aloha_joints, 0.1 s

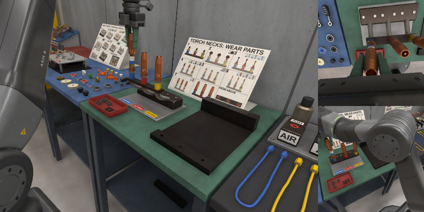R joints -28 46 36 0 98 35, 655 239 252, 0 0 -100, -13 -99 0, 28. Torso joints 413. Base. Camera 56 -346 390, 73 52 -45, 60 -80 5
[-0.483, 0.794, 0.633, 0.000, 1.711, 0.613, 0.26, 0.413, 0.000, 0.000, 0.000]

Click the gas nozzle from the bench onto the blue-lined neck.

[-0.483, 0.793, 0.655, 0.000, 1.689, 0.613, 0.17, 0.413, 0.000, 0.000, 0.000]
